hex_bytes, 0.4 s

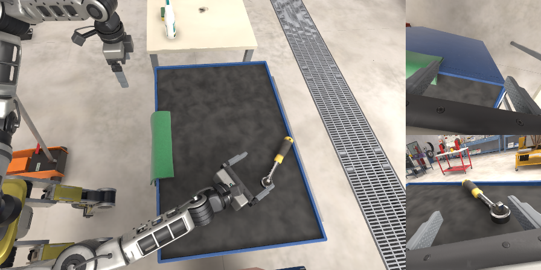R 185 613 202, 81 18 56, 57 0 -82, 110. L -225 519 502, 0 100 0, -12 0 99, 110. Camera 648, 4 89 46, 100 -4 0

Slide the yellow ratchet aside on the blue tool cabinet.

8077DD80C8108007FF000800800800800800800000
